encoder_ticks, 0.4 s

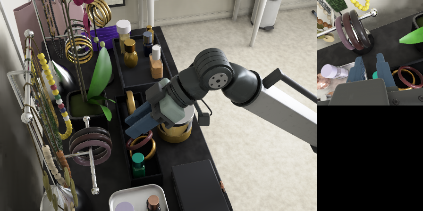R joints -84 129 281 296 4 -79 5, 134 1000 1538, 1 77 -64, 99 -12 -12, 25. Camera -348 1059 2147, 65 -16 -74, -23 -97 1
1087,3516,281,296,2090,1150,2109,25

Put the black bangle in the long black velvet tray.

1085,3511,291,306,2097,1162,1997,25
